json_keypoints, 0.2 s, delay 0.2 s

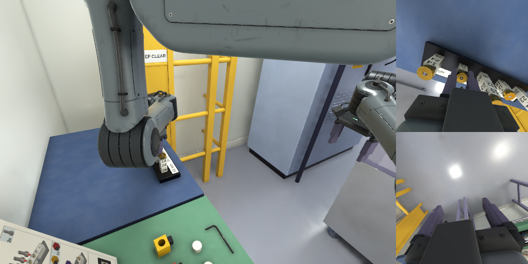R 300 -341 196, 0 0 -100, -87 -50 0, 94. L 260 321 73, 0 0 -100, 57 82 0, 26. Base. Camera -324 13 538, 84 20 -50, 25 -97 3
{"right": {"points": [300.0, -340.7, 316.3, 349.4, -312.1, 196.3, 250.7, -369.1, 196.3]}, "left": {"points": [260.1, 321.4, 193.2, 273.0, 340.1, 73.2, 247.1, 302.4, 73.3]}, "base": [0.0, 0.0, 0.000]}

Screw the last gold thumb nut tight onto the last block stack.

{"right": {"points": [300.2, -340.6, 316.4, 349.7, -312.0, 196.5, 250.9, -368.9, 196.4]}, "left": {"points": [260.0, 322.0, 194.2, 269.8, 322.9, 74.1, 249.9, 321.1, 74.2]}, "base": [0.0, -0.2, 0.000]}
